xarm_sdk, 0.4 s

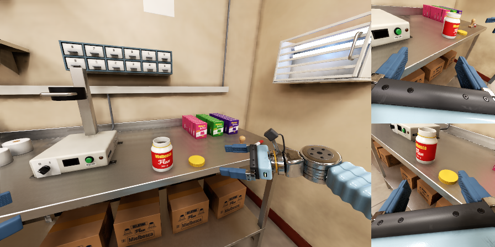R 365 -285 973, 72 66 -23, 70 -65 30, 94. L 362 252 962, 65 -75 -10, -76 -65 -4, 94. Camera 59 -31 1205, 91 -32 -27, -33 -94 0
right.set_servo_cartesian([365.3, -284.9, 972.9, 126.7, -67.8, 98.0])
right.set_gripper_position(850)
left.set_servo_cartesian([361.9, 252.4, 961.7, -157.2, -83.7, -71.9])
left.set_gripper_position(850)

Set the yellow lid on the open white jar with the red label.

right.set_servo_cartesian([399.7, -276.4, 971.9, 154.2, -64.0, 64.7])
left.set_servo_cartesian([387.2, 152.9, 957.3, -169.9, -82.5, -52.6])
